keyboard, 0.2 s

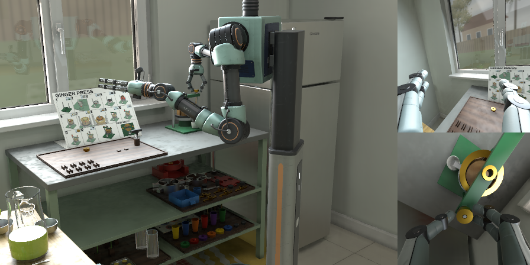R -18 434 2602, 0 100 -1, -95 0 31, 33, tips 0 -25 145, 12 25 146, -12 24 146. L -349 276 1810, -91 -9 41, 39 18 90, 126, tips 0 75 145, 12 -74 147, -12 -74 147. Base. Camera 650, 0 26 97, 100 1 0

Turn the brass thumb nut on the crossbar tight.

R> w1 q24
